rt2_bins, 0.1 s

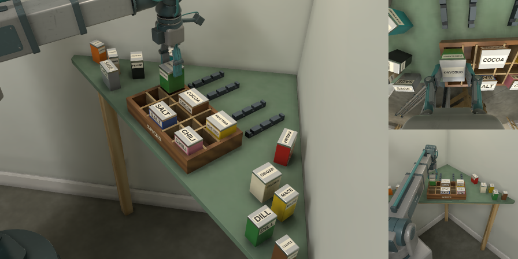R 586 370 123, 0 0 -100, 70 -72 0, 49. Camera 782 -543 711, -11 74 -66, 99 14 0

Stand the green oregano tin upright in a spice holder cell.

0 128 128 127 128 128 128 149
